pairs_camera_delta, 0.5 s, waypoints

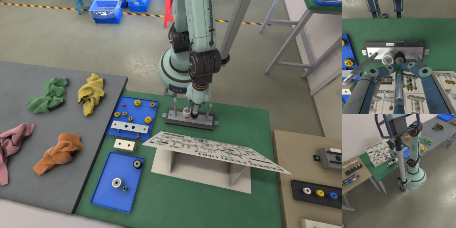R 107 -33 685, 3 47 88, 76 56 -33, 11, tips 0 -12 146, 12 7 146, -12 7 146. Base. Camera 1484, -3 -48 -88

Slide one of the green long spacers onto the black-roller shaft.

position x=+0 y=+10 z=+21 rotation rx=-0.2 ry=-0.2 rz=-0.5 grip=-1 thumb thumb_x=+0 thumb_y=-1 thumb_z=+0 index index_x=+1 index_y=+0 index_z=+0 middle middle_x=-1 middle_y=+1 middle_z=+0 | base forward=+0 left=+0 turn_left=+0.0
